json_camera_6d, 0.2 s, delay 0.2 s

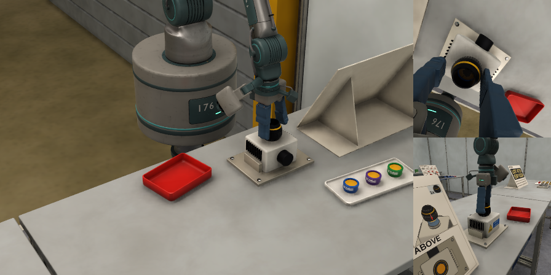R 159 -12 1807, 2 84 54, -65 42 -63, 69. Base. Camera 1082, -1 -84 -54
{"arm": {"position": [0.159, -0.012, 1.807], "rotation": [0.760, 0.340, -0.554, -0.650, 0.418, -0.635], "gripper": 0.069}, "base": [0.000, 0.000, 0.000]}

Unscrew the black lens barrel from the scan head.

{"arm": {"position": [0.158, -0.015, 1.812], "rotation": [0.623, 0.414, -0.664, -0.782, 0.346, -0.518], "gripper": 0.059}, "base": [0.000, 0.000, 0.000]}
